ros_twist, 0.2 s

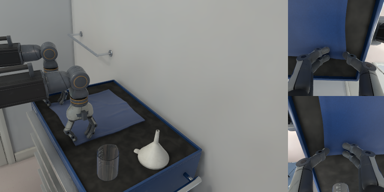R 581 -247 22, 1 0 -100, 100 -1 1, 33, tips 0 -25 145, 12 24 147, -12 24 147. L 573 33 20, 0 0 -100, -100 1 0, 33, tips 0 26 145, 12 -24 146, -12 -24 146. Camera 325 -891 603, 56 66 -50, 80 -60 10

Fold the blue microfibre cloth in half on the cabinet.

right_twist: {linear: {x: -0.001, y: 0.000, z: -0.027}, angular: {x: 0.00, y: 0.00, z: 0.00}}
right_gripper: {position: 0.033}
right_thumb: {thumb_x: 0.000, thumb_y: 0.000, thumb_z: 0.000}
right_index: {index_x: 0.000, index_y: 0.000, index_z: 0.000}
right_middle: {middle_x: 0.000, middle_y: 0.000, middle_z: 0.000}
left_twist: {linear: {x: -0.003, y: 0.001, z: -0.026}, angular: {x: 0.00, y: 0.00, z: 0.00}}
left_gripper: {position: 0.033}
left_thumb: {thumb_x: 0.000, thumb_y: 0.000, thumb_z: 0.000}
left_index: {index_x: 0.000, index_y: 0.000, index_z: 0.000}
left_middle: {middle_x: 0.000, middle_y: 0.000, middle_z: 0.000}
